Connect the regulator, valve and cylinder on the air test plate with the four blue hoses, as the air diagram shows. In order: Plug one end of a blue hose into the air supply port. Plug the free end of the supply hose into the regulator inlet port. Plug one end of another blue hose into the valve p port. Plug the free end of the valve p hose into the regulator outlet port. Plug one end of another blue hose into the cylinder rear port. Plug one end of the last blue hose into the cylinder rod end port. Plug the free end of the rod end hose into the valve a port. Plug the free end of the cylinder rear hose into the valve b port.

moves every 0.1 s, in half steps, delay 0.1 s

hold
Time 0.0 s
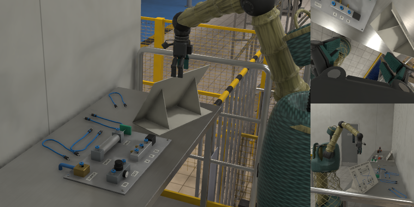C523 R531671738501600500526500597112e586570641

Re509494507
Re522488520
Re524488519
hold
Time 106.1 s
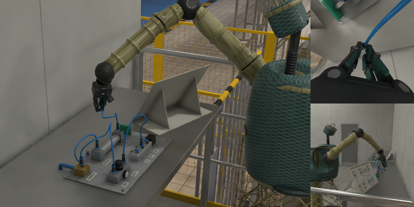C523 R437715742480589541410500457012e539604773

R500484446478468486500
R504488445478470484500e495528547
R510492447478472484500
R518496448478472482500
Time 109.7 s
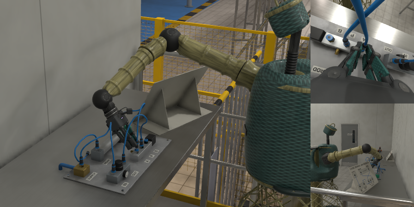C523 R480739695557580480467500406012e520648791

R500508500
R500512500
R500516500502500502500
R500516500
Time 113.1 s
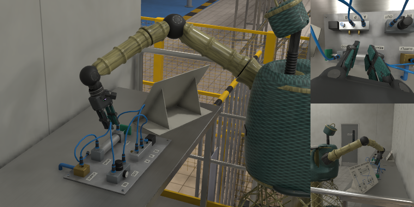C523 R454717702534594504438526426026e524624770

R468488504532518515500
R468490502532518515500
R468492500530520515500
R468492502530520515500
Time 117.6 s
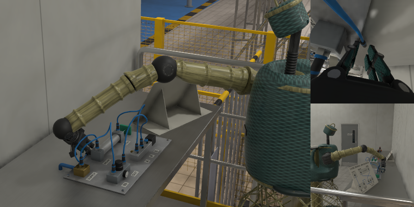C523 R428749703527570566407500538025e511658710

R486500504504488500500
R490506501502490500500
R494510501
R498516500
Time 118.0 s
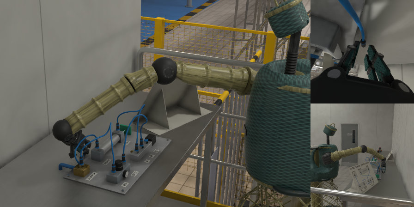C523 R425750703522569569405500531025e511659709

R500512500
hold
hold
hold
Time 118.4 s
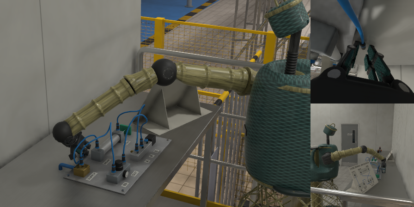C523 R425751704522569569405500531025e511660708

hold
hold
hold
R502504500500500500475
hold
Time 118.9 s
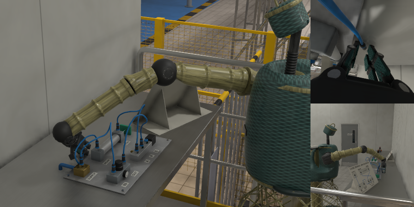C523 R425751703522568569405500531024e511660708

hold
hold
hold
hold
hold
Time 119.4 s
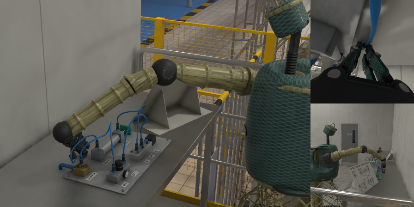C523 R425751703522568569405500531013e511660708

hold
hold
R502480502
R506452503496502502500
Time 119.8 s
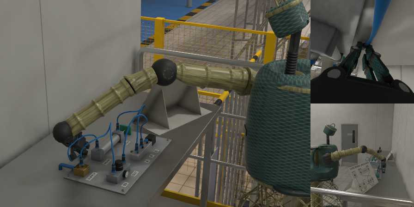C523 R425751703522568569405500531013e512659708

R515422504489506505500e516416532
R523406506481510508500e520396552
R529400507475514513500e529380565
R535402506473516513500
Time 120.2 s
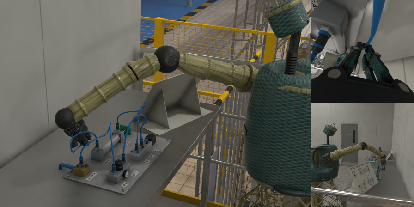C523 R428735705521576562406498535013e516637718

R541404507472518515500
R543410507472518517500
R547414507472520517500
R549422507474520517500e559406580
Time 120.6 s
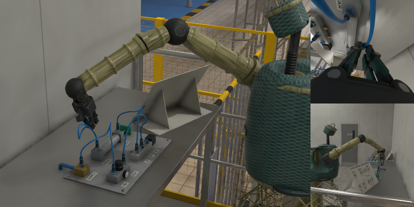C523 R437715706517589543412494547013e528612733

R551428504474522519500
R555432504476522519500
R557436506476522519500
R557440506478524521500
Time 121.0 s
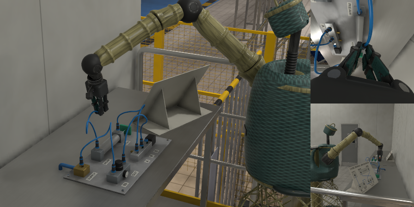C523 R448700707508597524421492561013e543594748

R557444506480524520500
R559448501480524520500
R561452501482526520500e588444549
R561454501484526520500e591446538
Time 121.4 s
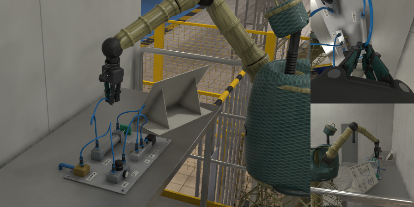C523 R461689708495599509435490575013e562580758

R563460501484526522500e595448524
R564466501486526522500e598448513
R569474502488526521500
R569482502490528519500
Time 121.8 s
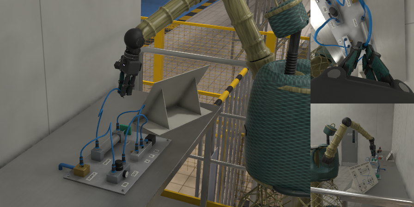C523 R475681709479598501453489588013e583569761

R567496503490528517500
R563506503492526517500
R557514504494524517500e574474460
R551520504496524515500e545488503
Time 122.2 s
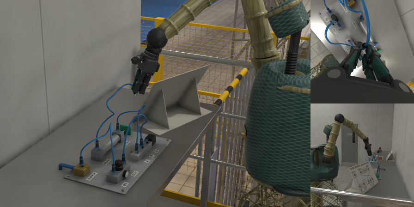C523 R489681710466594500473490596013e602561753

R547528505495524513500e517500540
R541538507495524513500e502504540
R539544506495526513500e500502518
R540546502495526513500e499500492
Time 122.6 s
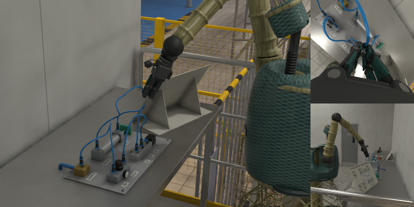C523 R499688711456590504492492599013e604561759

R536552502497528512500e498496460
R531558505497530512500e494496430
R523564504497530512500e492498392
R516568502499532510500e486502361
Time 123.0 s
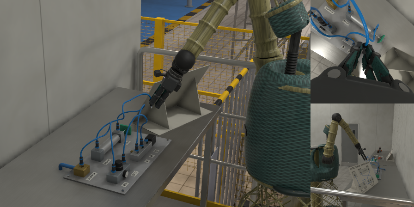C523 R506699712449585511513495599013e603560744

R506574503499534510500e461516370
R494580503499534510500e424530418
R481586506499534508500e383544481
R469584508499532508500e371552502
